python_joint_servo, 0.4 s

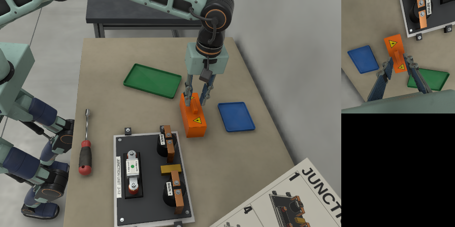R joints 0 54 -20 44 17 84 67, 682 -93 109, 0 0 -100, -99 -14 0, 34. Torso joints 297. Camera 555 -620 674, 7 63 -77, 100 0 9
arm.servo_j([0.007, 0.947, -0.356, 0.774, 0.290, 1.461, 1.175])
arm.gripper.move(0.034)
torso.move(0.297)

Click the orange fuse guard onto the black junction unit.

arm.servo_j([-0.002, 0.956, -0.351, 0.831, 0.294, 1.392, 1.169])
